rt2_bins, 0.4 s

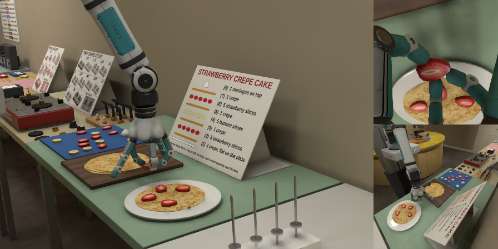R 500 -216 50, 0 1 -100, 21 -98 -1, 30, tips 0 -26 132, 105 -35 136, 12 18 132, -13 18 133, -106 -34 136. Base. Camera -314 -1355 544, 62 74 -26, 75 -65 -6

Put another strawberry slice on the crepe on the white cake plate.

0 120 54 128 128 126 132 211 128 128 128 128 128 128 128 128 128 128 128 128 128 128 128 128 128 128
